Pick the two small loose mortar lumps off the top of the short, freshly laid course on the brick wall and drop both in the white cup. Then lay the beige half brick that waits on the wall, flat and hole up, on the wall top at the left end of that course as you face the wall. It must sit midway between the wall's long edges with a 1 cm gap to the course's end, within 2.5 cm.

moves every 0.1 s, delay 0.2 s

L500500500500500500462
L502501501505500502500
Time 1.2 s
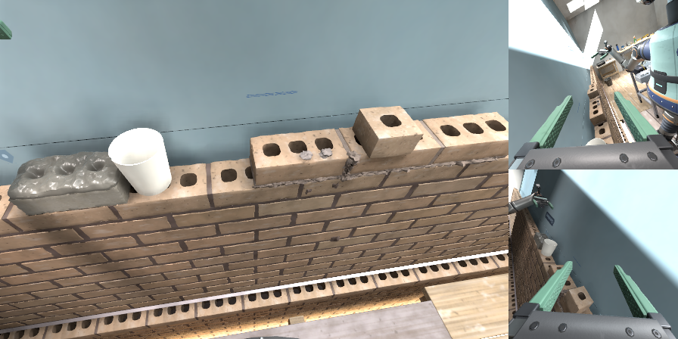C550 R587528317420507560552457574080e617588253 L436534312599508512508535407080e386582257

L506503502514500504500
L514507503527501508500
L522511505539502513500
L528514507546503516500
L533517508549504517500
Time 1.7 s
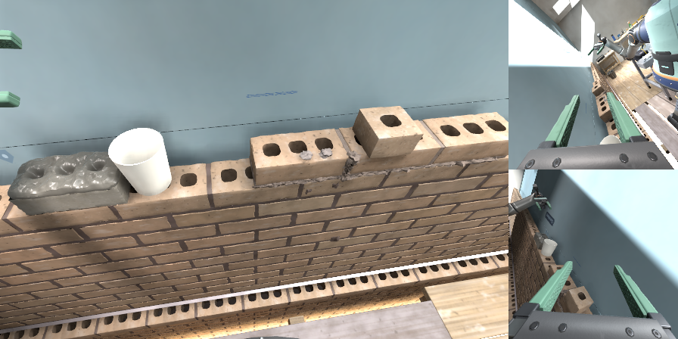C550 R587528317420507560552457574080e617588253 L442537313598514514501568426043e390584261

L535518509548506518500
L535517509546508519500
L535517509546509519500
L535518509546511520500
L534517508545512521500
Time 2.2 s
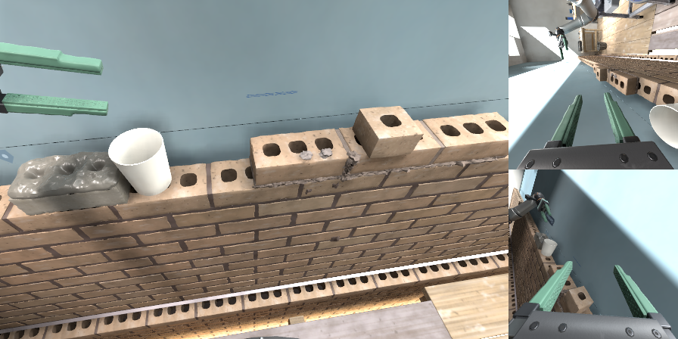C550 R587528317420507560552457574080e617588253 L461547318593530522467594509042e400589267

L535517508545514522500e517502513
L535517509544516522500
L535517509543517523500
L534517508541518524500
L535518508541520525500
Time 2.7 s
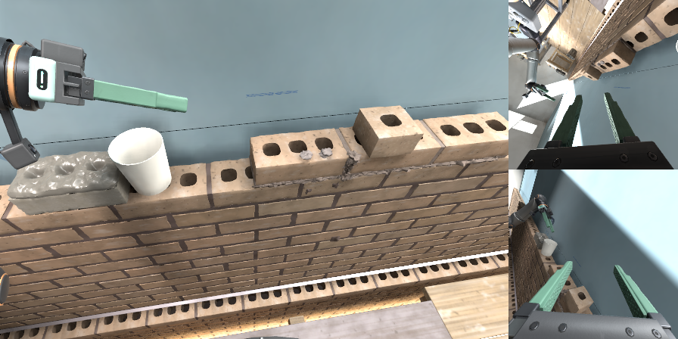C550 R587528317420507560552457574080e617588253 L480556322585545529453537580042e408589274

L534517509540521524500
L534517509538522524500
L534517508537524526500
L534517508536526527500
L533517509535526526500
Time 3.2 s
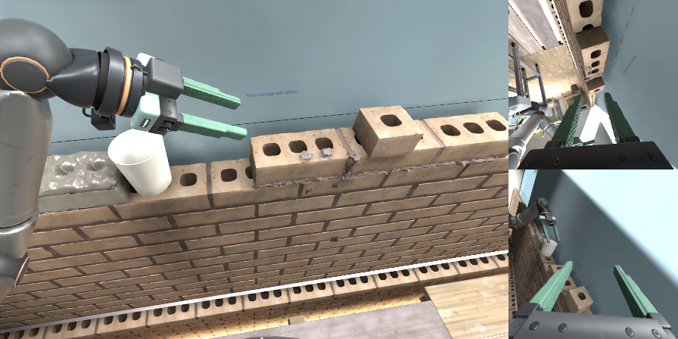C550 R587528317420507560552457574080e617588253 L499565327573559535495454589042e414583282

L534517509534528527500
L534517508532529528500
L534516508531530528500
L533516508529531528500
L531515508527531528500
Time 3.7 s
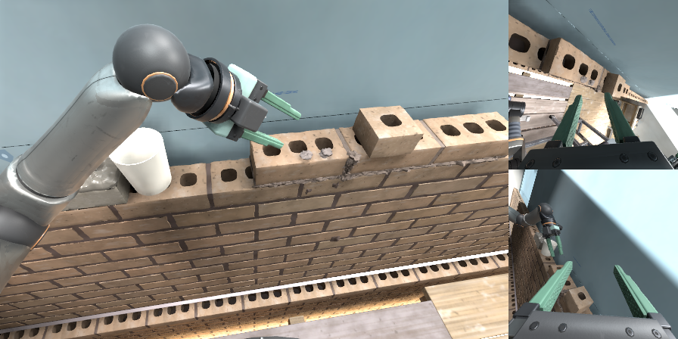C550 R587528317420507560552457574080e617588253 L518574331560570539563429531042e424571291

L527515508526532528500
L522515508524533529500
L517515509522533528500
L513515509518530525500
L508513507513523519500
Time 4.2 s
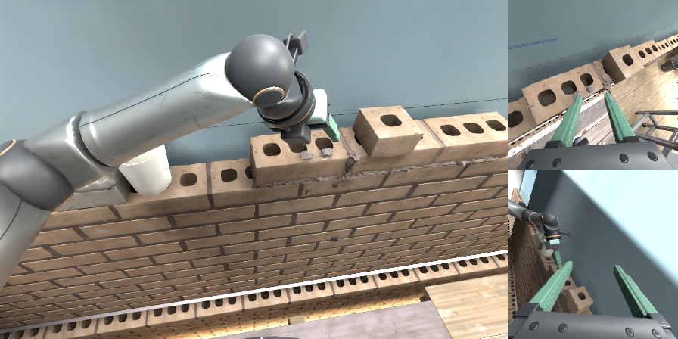C550 R587528317420507560552457574080e617588253 L532583335544579543586475456042e438557297

L505511506508515512500
L503508504504508506500
L502505503
L501503501
hold
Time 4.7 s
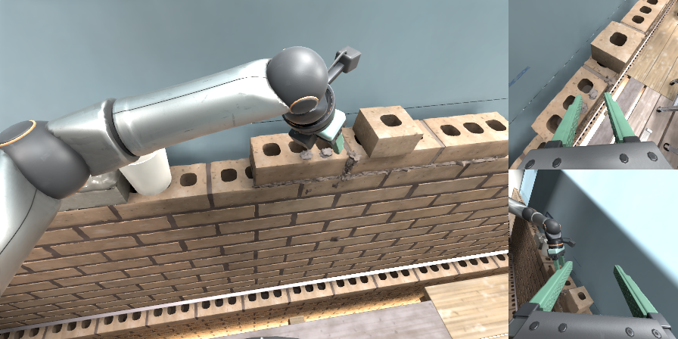C550 R587528317420507560552457574080e617588253 L535588338539581543575500434042e443554297

hold
hold
L502505502500500500497
L504510504500500500496
L506515507
L506517508500500500497
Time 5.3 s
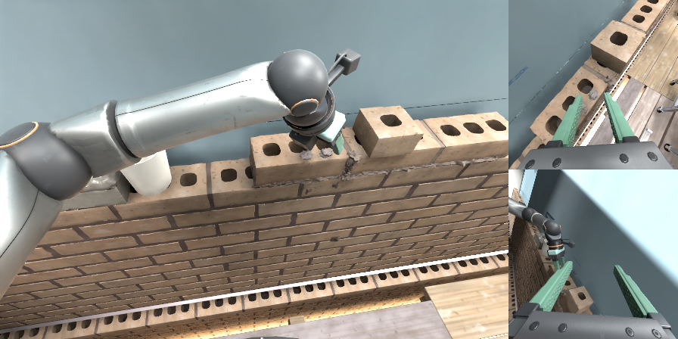C550 R587528317420507560552457574080e617588253 L536590339539581543575500434038e444555297

L506516507
L505511506500500500497
L503506504
L501502501
hold
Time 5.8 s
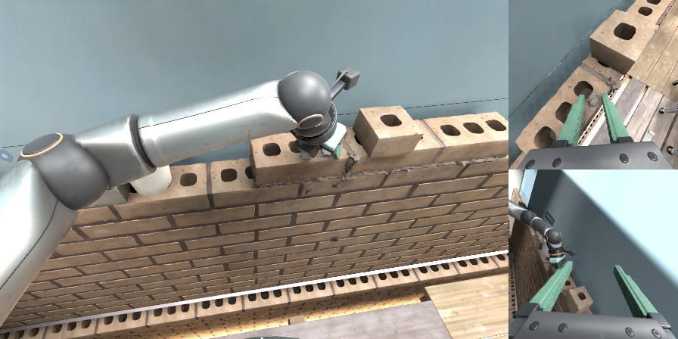C550 R587528317420507560552457574080e617588253 L539598343539582543575500434032e447558296

L500500500501500500497
L499500500501500500496
L500500500500500500500
L500500500500500500497
hold
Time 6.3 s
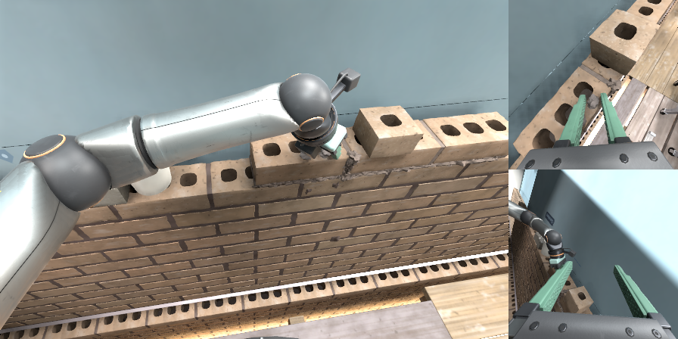C550 R587528317420507560552457574080e617588253 L539598342539581544575500434028e447558296

L500500500500500500497
hold
hold
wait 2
L500492500500499500496
L499483500500498500509
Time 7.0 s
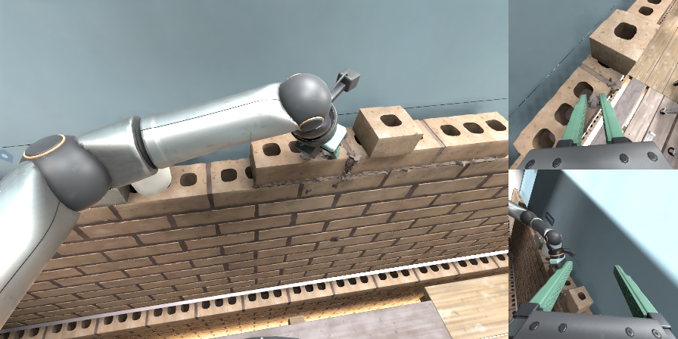C550 R587528317420507560552457574080e617588253 L539598342539581544575500434024e447558296

L498471500499497500500
L493464500499496500500
L477468499500495500509
L460480498500494501500
L450490498499494500500
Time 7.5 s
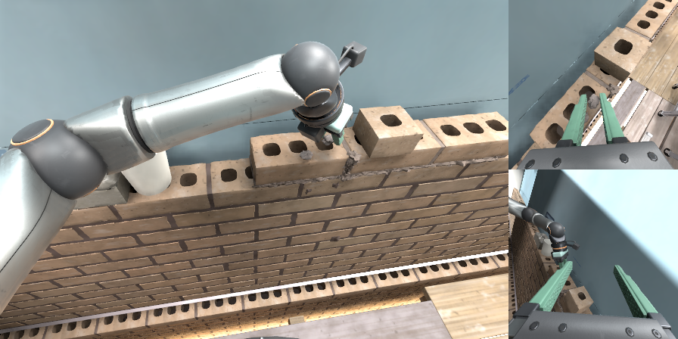C550 R587528317420507560552457574080e617588253 L536585342536581545578500438024e445551297

L448496498499495500500
L448499498499495501500
L448500498499495501500
L448500498499495500500
L447499497499495500500
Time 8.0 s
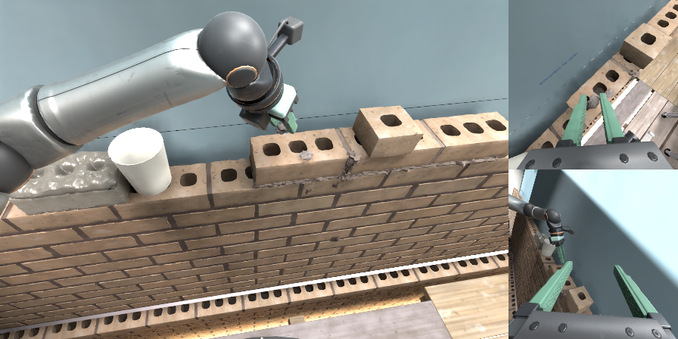C550 R587528317420507560552457574080e617588253 L509580342531582549584500446024e422551295

L448499497499495501500
L448499498499495501500
L449499498499495501500
L448498498500495500500
L447499497500495500500
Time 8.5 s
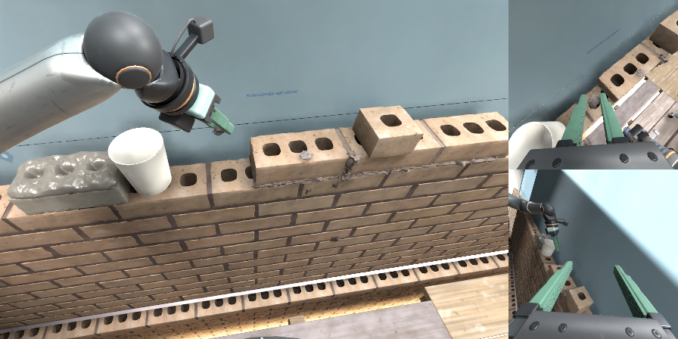C550 R587528317420507560552457574080e617588253 L480580341526582550589500454024e400553284

L448500497499495500500
L452505498499495501500
L459511499499495501500
L469516499500496501500
L481517499500497500500
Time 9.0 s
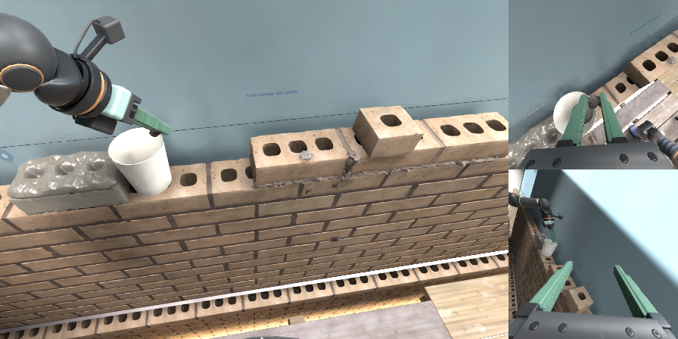C550 R587528317420507560552457574080e617588253 L453581339521583552593500463024e384554269

L490513500
L496508500500499500518
L498503500
hold
hold
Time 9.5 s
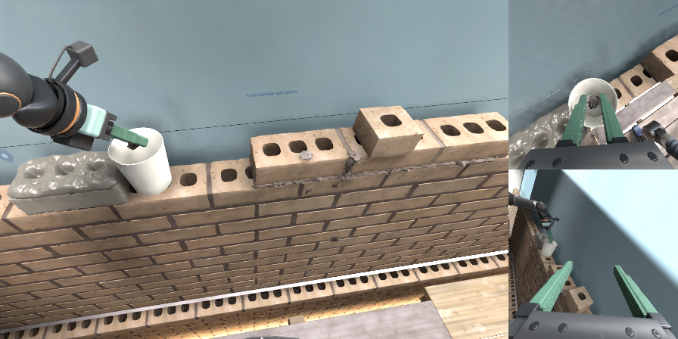C550 R587528317420507560552457574080e617588253 L445587339519583553594500467033e381557264

hold
hold
hold
hold
L502493500500501500500
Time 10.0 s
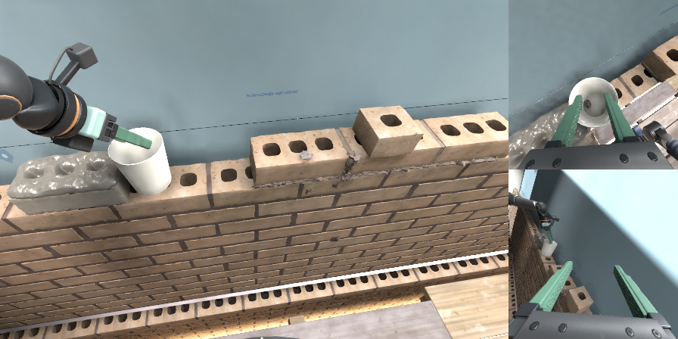C550 R587528317420507560552457574080e617588253 L445587339519583553594500467042e381557264

L507486499500503500500
L520485498500505500500
L535490497500505500500
L545495497500506500500
L551499496500507500500
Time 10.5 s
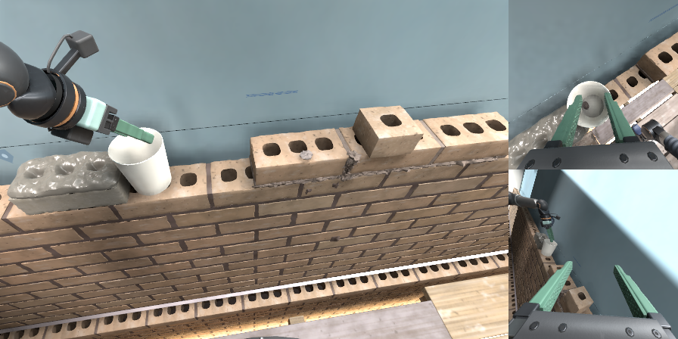C550 R587528317420507560552456574080e617588253 L451582339521583552592500462042e385555269

L552500496500506500500
L552499496501506500500
L553500495500507500500
L552500496500506500500
L552500496500506499500
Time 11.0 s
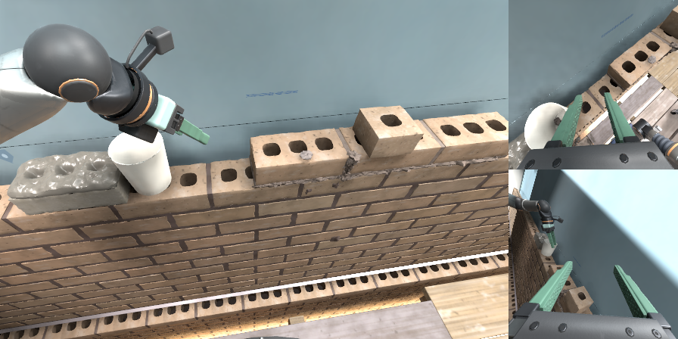C550 R587528317420507560552457574080e617588253 L479581336527583549587500451042e401554285

L552500496501507499500
L552500495501507500500
L552500495500506500500
L546505499500506499500
L539511503501506499500
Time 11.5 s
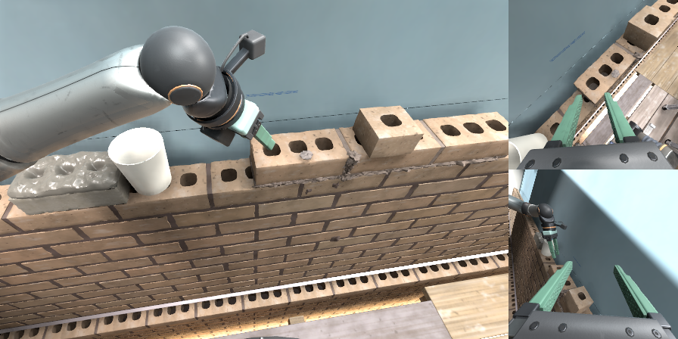C550 R587528317420507560552457574080e617588253 L508581333533583546581500441042e423552295

L527514506501505499500
L515514507501504500500
L507511505
L503507503500501499500
L501503502
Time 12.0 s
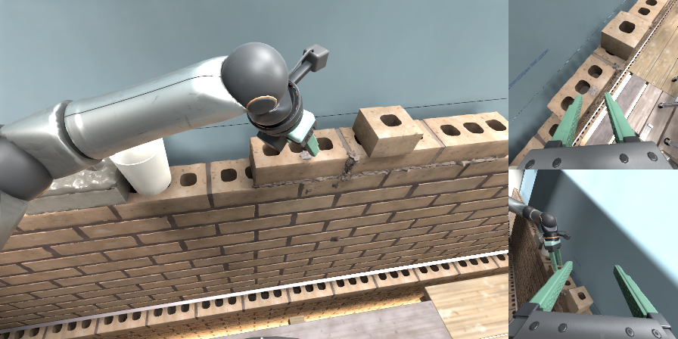C550 R587528317420507560552457574080e617588253 L524587335537582543575501434042e433555297

L500500501500500500500
hold
L500500500
L500500500500500500497
L500502501500503500500
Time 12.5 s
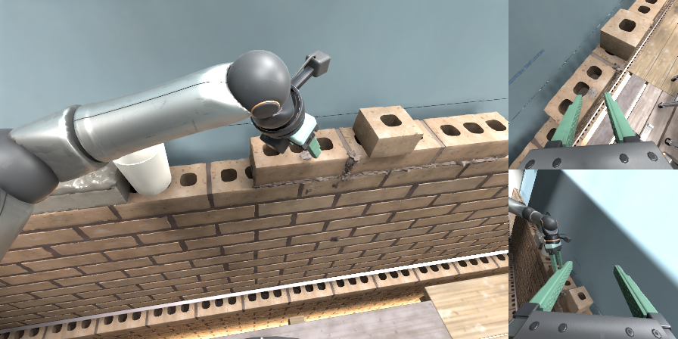C550 R587528317420507560552457574080e617588253 L524589336538582543575500434042e433556297

L501504503500506500497
L502507505500509500500
L503509506500511500497
L504511507500511500500
L505512507500509499500
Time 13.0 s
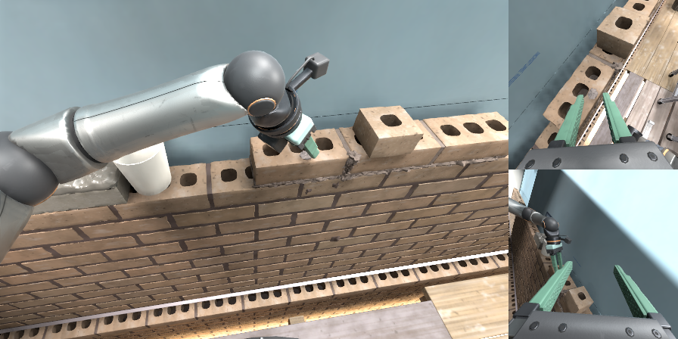C550 R587528317420507560552457574080e617588253 L525591338542582539567500426033e432557296

L506513506500505499500
L507513506500502500500
L505508503
L502502501
hold
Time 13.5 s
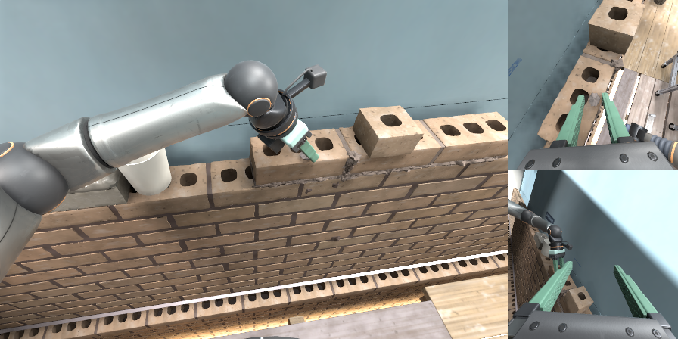C550 R587528317420507560552457574080e617588253 L528598341546582533559500419033e434561296

L500500500500500500497
L500500500500500500496
hold
L499500500500500500497
hold
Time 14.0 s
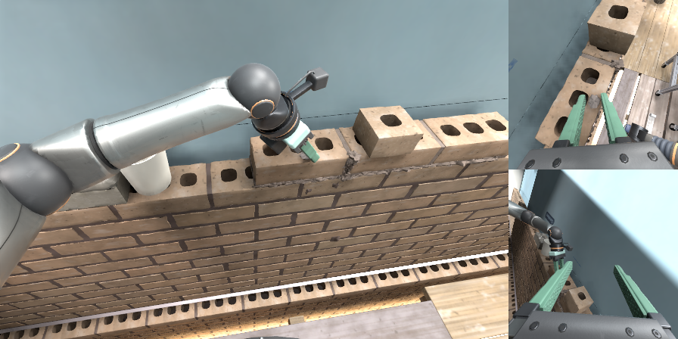C550 R587528317420507560552457574080e617588253 L528598341546582533558500419029e434561296

L500500500500500500497
hold
hold
hold
hold
R499502502506500494497 L500492500500499500500
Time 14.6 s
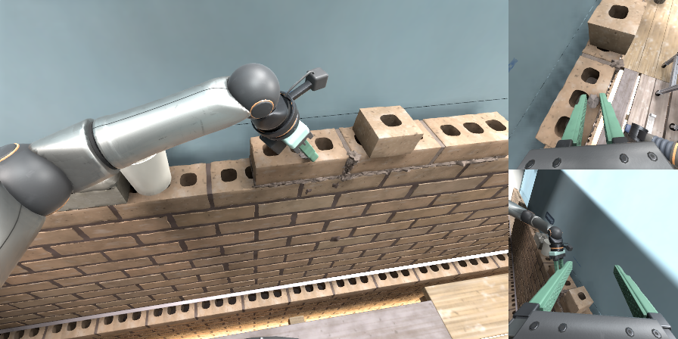C550 R587528317420507560552457574080e617588253 L528598341546582533558500419024e434561296

R497504504513499486500 L500482500500497500500
R494507506521498476497 L497471500500495500500
R492509509529497468500 L491465500500494500500
R490511512531496465497 L475471500500493500500
R489513514531494464500 L460481499499492500500
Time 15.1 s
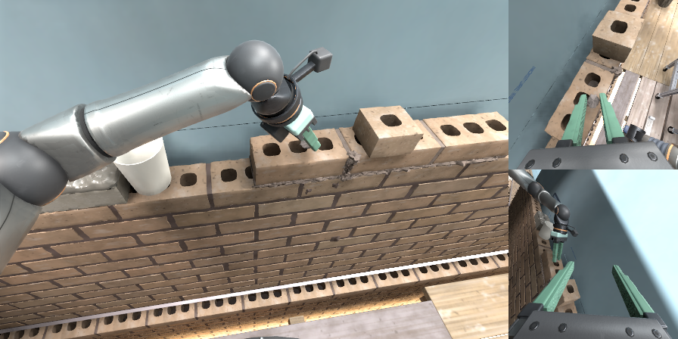C550 R584531319423515561529422556074e617587256 L526586341544582536564500423024e434555297

R488513514530492463497 L451490499499492500500
R488514514530491462500 L448495499500492501500
R488514514529489463497 L448498498500493501500
R488514514529487462500 L447499498499493500500
R489513514527486462497 L448499498499493500500
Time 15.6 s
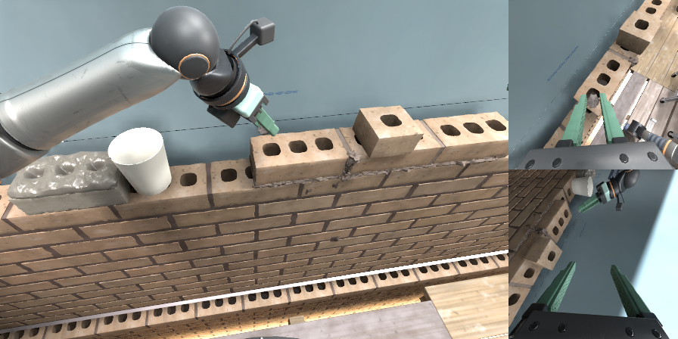C550 R578539327430533563460408503065e617584260 L501580341538582543575500433024e414553292

R489514514527484462500 L447499498499493501500
R489514514526481462497 L447499498499493501500
R489514513524480463500 L449498499500493500500
R490514513523479462497 L448498499500492500500
R489514512522478462500e510476500 L448500498500492501500
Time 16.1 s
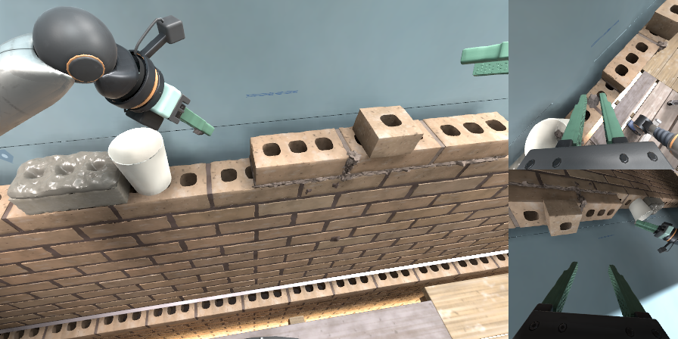C550 R572546335439550562421467449059e620578262 L472580340532583547583500444024e394554279

R490516511521475462497e510474499 L452505498499493501500
R490517510520473463500e509472500 L458511499499494500500
R490518509518472464497 L470516500500495500500
R490518507516472465500 L481516500500496500500
R491517506514471467500e499481512 L490513500500497501500
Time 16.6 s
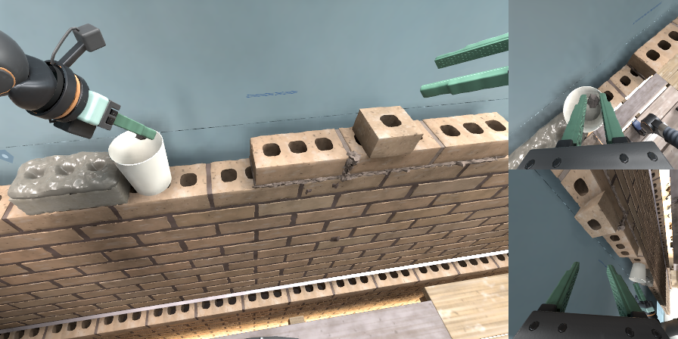C550 R567555341453567557458540418050e625563263 L448583339525583550589500455024e382556265

R492517505512472469500e491500523 L495508500
R492519505510469469500 L498504500500499500500
R492520504509466467500 L499501500500499500518
R493519504509465467500 L500499500500500500500
R494519504507463467500
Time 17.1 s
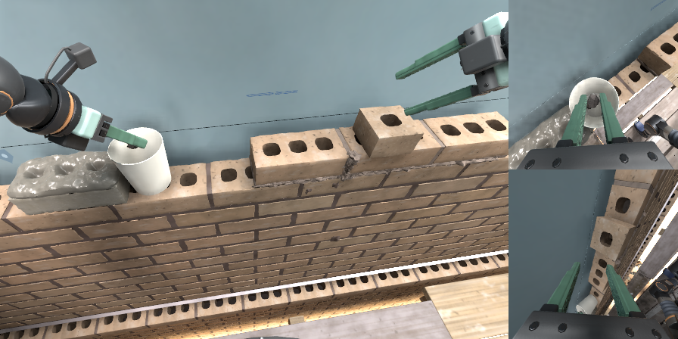C550 R563565344468581549538559429050e621561274 L445587339523583551591500458030e380557263

R497519503505461467500
R498517503503460469500
R500515503501461471500e491491515
R501512503499465475500e493485512
R501509502499474481500e497486507
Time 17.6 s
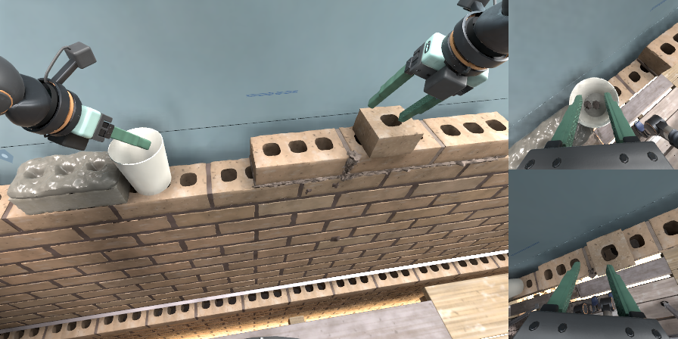C550 R561575346487591539597520485050e614560285 L445587339523583551590500457042e380557263

R500508501499483489500e498494504
R501506501499491495500
R500503501
R500502501500499499500
hold
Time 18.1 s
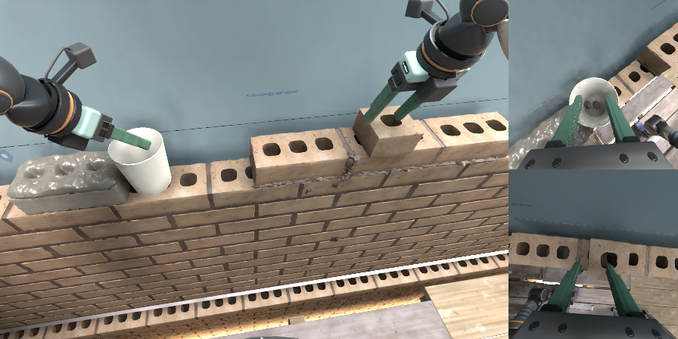C550 R561579347495594534599500514050e612557288 L445587339523583551590500457042e380557263

R500500500
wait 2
R500503502500501501500 L500496500500499500500
R501509506 L499488499500496500538
R501515508500501500500 L494481491500493500500
R500519508 L487478481500490500500
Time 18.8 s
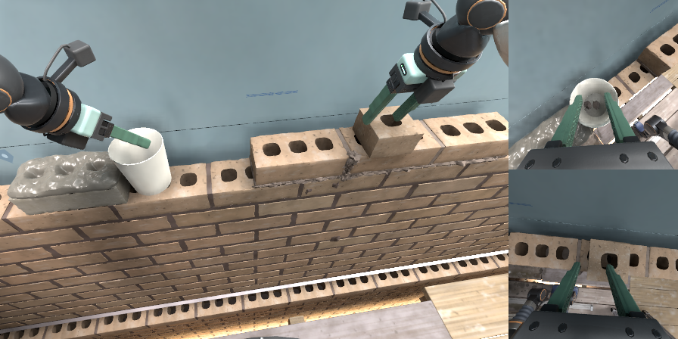C550 R562581348495594534599500513050e612558288 L445585339522583551592500460047e380556263

R499519507 L481477472501488500500
R499516506500500500460 L478478466501487499500
R499511504500500500460 L477479464500487499500
R499507503500500500460 L477481465500487500500
R500503501500500500460 L482486473500490500500
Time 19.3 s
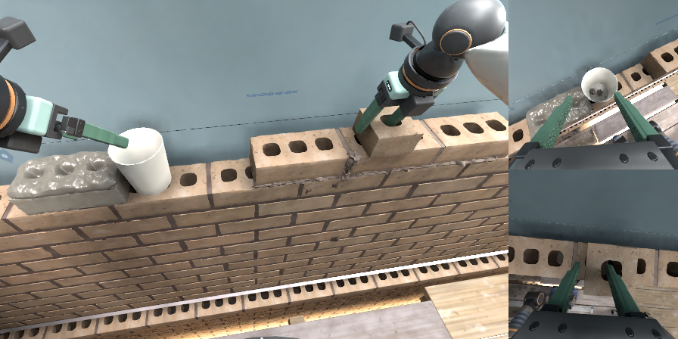C550 R561590352496594534599500513040e612561287 L435573324511582556598500481080e374550252

L488490481499493500500
L493494489499496500500
L497498495
hold
hold
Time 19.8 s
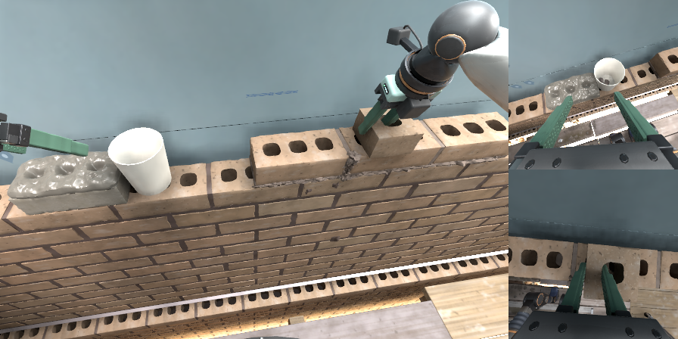C550 R561591352496594534599500513027e612561287 L429568315504582557600500493080e371548245

R500499500
R500494500
R499487500
R490478499
R480476498
R466481496e482492520
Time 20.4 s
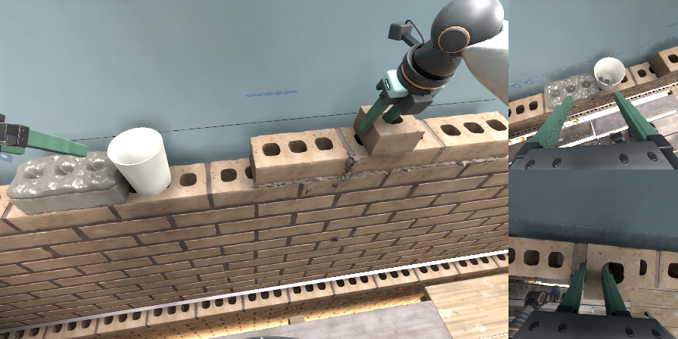C550 R560587352495594533599501513027e610560289 L429568315504582557600500493080e371548245

R457490494e478491522
R453496493501499499500e474490523
R453498494e474491521
R453497494e471486521
R453497494e468487520
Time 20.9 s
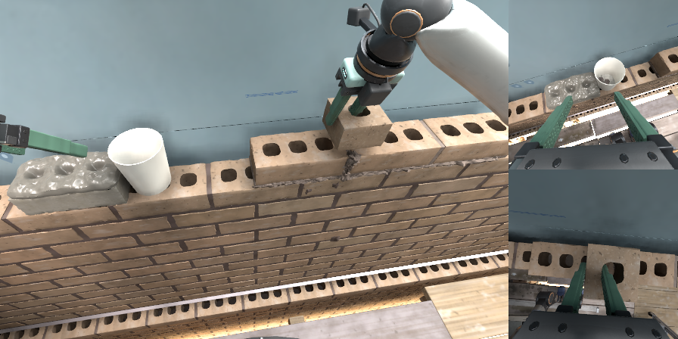C550 R537583349495594533599501513027e598556301 L429568315504582557600500493080e371548245

R452497493e465488519
R453497493e466484516 Le499498500
R453497494501499499500e464487514
R453497494e461492512
R452498493e457493511
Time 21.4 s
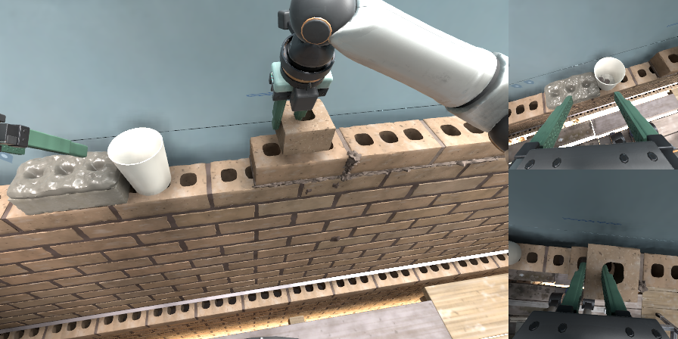C550 R511583347495594534599501514027e579549310 L429568315504582557600500493080e371547245

R452498493
R452497493 L500499500
R455498494501499500500
R462507495
R474517496
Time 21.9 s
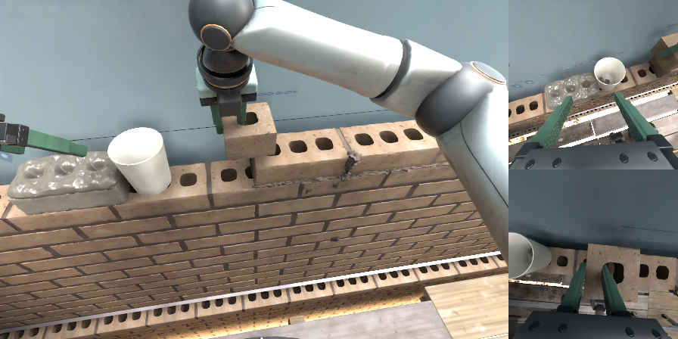C550 R485583344495594533599500515027e555546314 L429568315504582557600500493080e371547245

R486526497
R496529499
R501525499
R501518499
R500510499
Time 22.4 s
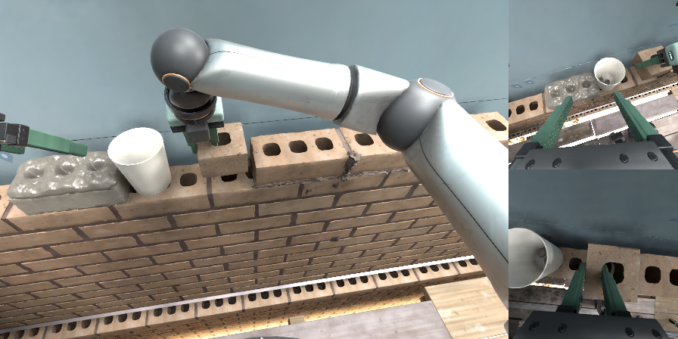C550 R477597343494594534599501515027e549553313 L429568315504582557600500493080e371547245

R500505500
R501501500
hold
hold
hold
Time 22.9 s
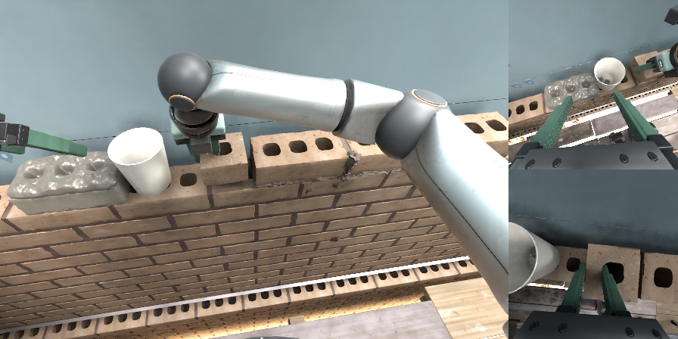C550 R477601343494594534599501515027e550555313 L429568315504582557600500493080e371547245

R502502499
R504508499
R504511500
R503510500
R502509499
R501507499
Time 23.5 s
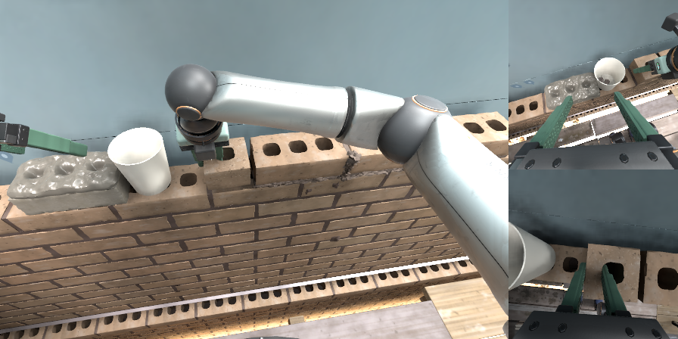C550 R479606343494594534599501515027e551558313 L429568315504582557600500493080e371547245

R501502500
R501500500
R501500500501500499500
hold
R501502500500500500521
hold
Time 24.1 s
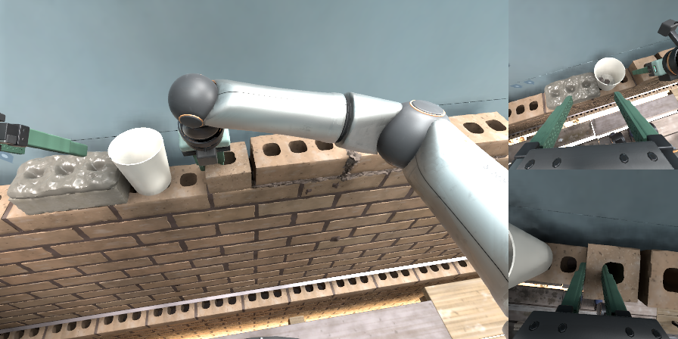C550 R479608343495594534599500515027e551559313 L429568315504582557600500493080e371547245

hold
R500501500
hold
hold
R500499500
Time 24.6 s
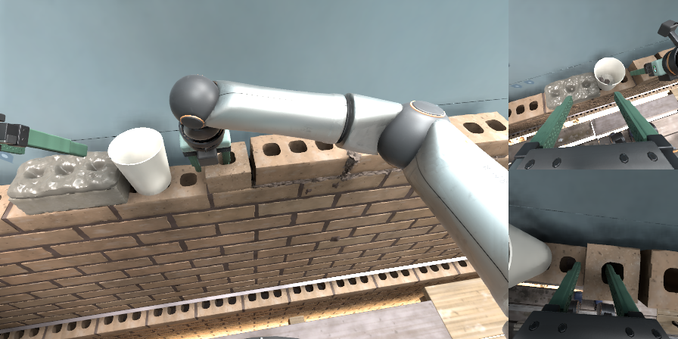C550 R479608343495594534599500515048e552559313 L429568315504582557600500493080e371547245

R500493498
R501485495
R502476491
R503471488501499500532
R506471486503497500500
R510473484505495501500
